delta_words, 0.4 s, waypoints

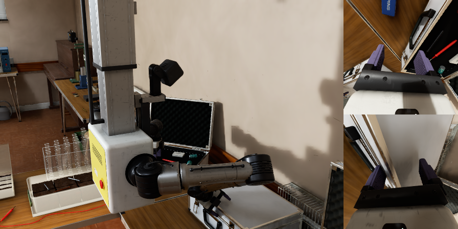R 206 856 1377, 63 71 32, 63 -71 33, 80. L -99 810 1799, 0 100 0, 26 0 97, 72. Camera 1014, 0 30 95, 100 1 0

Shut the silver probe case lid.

R left 3 down 4 near 2 close 1 L right 0
